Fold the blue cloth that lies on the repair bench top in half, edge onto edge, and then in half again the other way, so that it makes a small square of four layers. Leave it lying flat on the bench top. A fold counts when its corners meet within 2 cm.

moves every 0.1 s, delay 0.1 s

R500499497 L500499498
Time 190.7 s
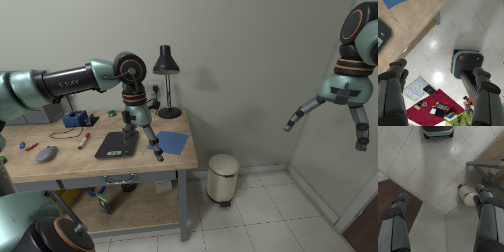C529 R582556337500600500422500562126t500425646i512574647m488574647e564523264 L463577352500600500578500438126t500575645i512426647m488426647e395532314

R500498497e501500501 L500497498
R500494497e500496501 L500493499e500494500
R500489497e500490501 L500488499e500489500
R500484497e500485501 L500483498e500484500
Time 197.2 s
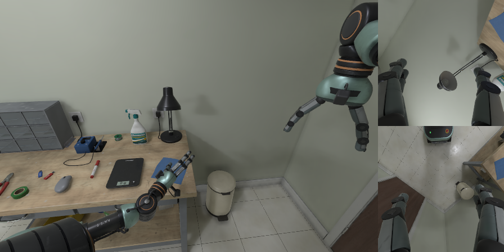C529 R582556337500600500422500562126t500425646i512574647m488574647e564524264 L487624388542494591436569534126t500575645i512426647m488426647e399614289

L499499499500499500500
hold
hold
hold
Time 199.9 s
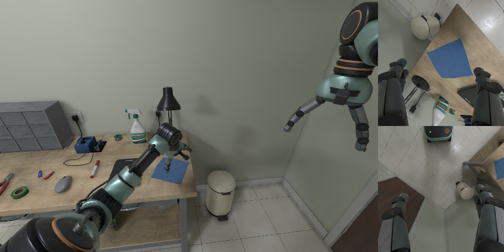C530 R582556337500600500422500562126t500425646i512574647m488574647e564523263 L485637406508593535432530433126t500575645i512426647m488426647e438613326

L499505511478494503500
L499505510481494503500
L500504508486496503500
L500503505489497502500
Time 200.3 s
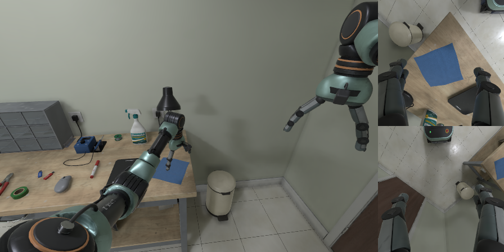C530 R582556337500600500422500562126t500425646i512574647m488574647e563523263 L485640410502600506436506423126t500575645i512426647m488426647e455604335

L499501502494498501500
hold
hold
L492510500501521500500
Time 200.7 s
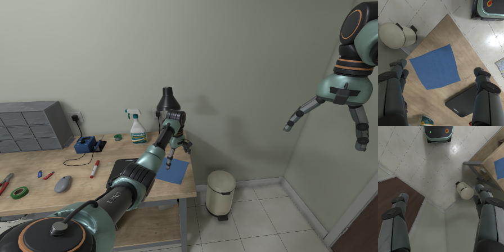C530 R582556337500600500422500562126t500425646i512574647m488574647e563523263 L485641411501600501435501424126t500575645i512426647m488426647e458601337

L485523503500543500500
L479533505500551500500
L477536506501550500500
L476538506501549500500
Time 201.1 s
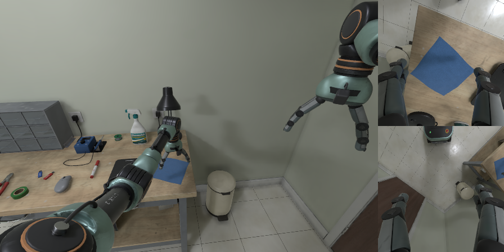C530 R582556337500600500422500562126t500425646i512574647m488574647e564523263 L477654413501600500402501480126t500575645i512426647m488426647e454602336

L478536505501547500500
L484532503501533500500
L491529501501515500500
L497520499
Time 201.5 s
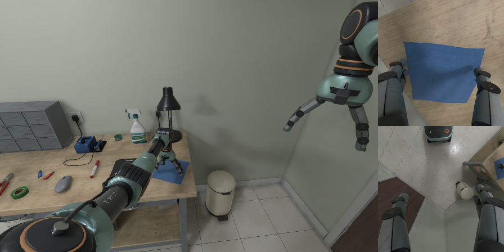C530 R582556337500600500422500562126t500425646i512574647m488574647e564523263 L470669415502600499404502527126t500575645i512426647m488426647e455600338

L499511498
L500504498
hold
hold
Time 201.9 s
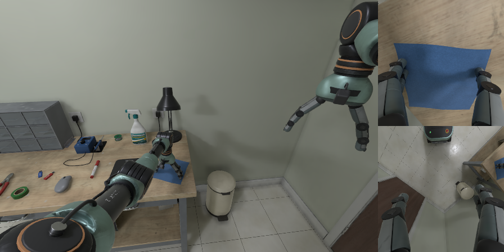C529 R582556337500600500422500562126t500425646i512574647m488574647e563523264 L469672416501600500404501527126t500576645i512426647m488426647e456599339

hold
L501501493499498500500t500498501
L502501486499495500500
L504501478500491499500
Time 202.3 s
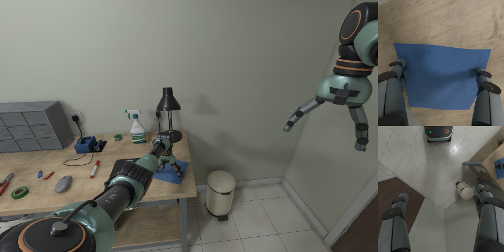C530 R582556337500600500422500562126t500425646i512574647m488574647e563524264 L470672414500600500403500524126t500576645i512426646m488426647e454602336

L505501472500489499500
L506501468499488499500
L506501468499487499500t500497501
L506501469499487499500
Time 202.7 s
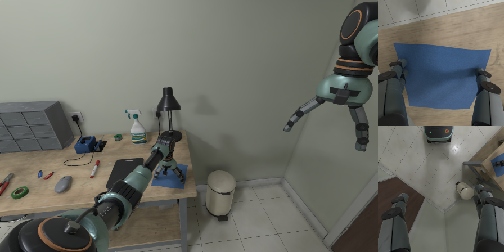C529 R582556337500600500422500562126t500425646i512574647m488574647e564523264 L472672403501600501400501507126t500576645i512426646m488426647e445614327

L506501470499487499500
L505501473499489499500
L505501476498490499500
L504501481499492499500
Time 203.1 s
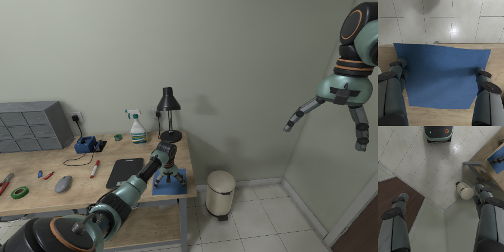C529 R582556337500600500422500562126t500425646i512574647m488574647e564524264 L475672393501600501400501491126t500576645i512426646m488426647e439619321

L503501486499495499500
L501499491499497499500t500497502
L500497495i500501501
L500490497i500501500
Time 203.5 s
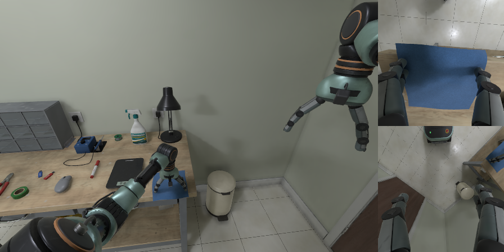C529 R582556337500600500422500562126t500425646i512574647m488574647e564524264 L475672389501600500401501486126t500575646i512426647m488426647e437620319

L500484497
L500487498t500501499
Lt500502499i500499500
hold
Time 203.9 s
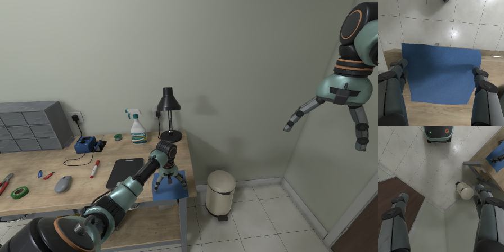C529 R582556337500600500422500562126t500425646i512574647m488574647e564524264 L475668389501600500401501486126t500574646i512426647m488426647e436618320

hold
L502498500500512500500t500492499i500509500m500509500
L504496502500525500500t500488500i500512500m500512500
L505496503500533500500i500511500m500511500
L506496503501538500500t500492499i500510499m500511499
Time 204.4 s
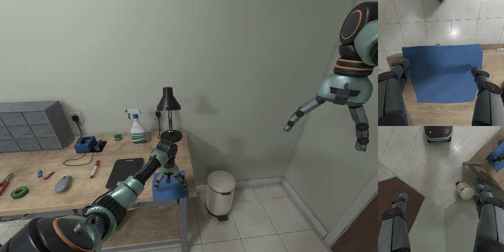C530 R582556337500600500422500562126t500425646i512574647m488574647e564524264 L476667390501600500401501511112t500565646i512436647m488436647e438618321

L506495503501540501500t500493500i500511500m500511500
L506495503501541501500t500494500i500511500m500511500
L506496503500540500500t500494500i500512500m500512500
L506496503500541500500t500493500i500511500m500512500
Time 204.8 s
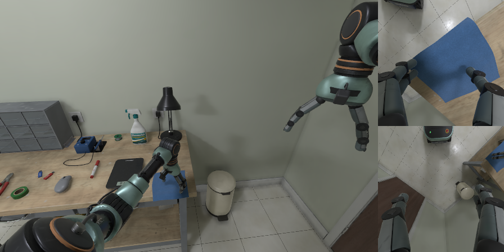C530 R582556337500600500422500562126t500425646i512574647m488574647e564523263 L479666392501600500424501565092t500557646i512448647m488448647e442618322

L506495504501541500500t500493500i500511500m500512500
L505495503501539500500t500492500i500512500m500512500
L504496502501532500500t500491500i500512500m500512500
L504497501501523500500t500491500i500512500m500512500
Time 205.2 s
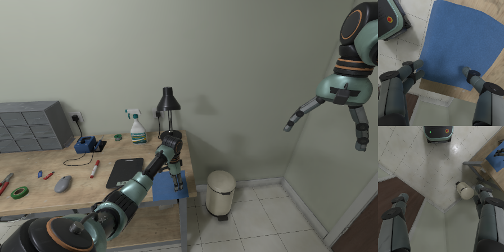C530 R582556337500600500422500562126t500425646i512574647m488574647e564523263 L481664394501600500473500596069t500549646i512462647m488463647e445617324

L502498500500512500500t500491500i500512500m500512500
L500498499500504500500t500491500i500512500m500511500
Lt500488500i500506500m500505500
L500499498t500488500i500505500m500504500
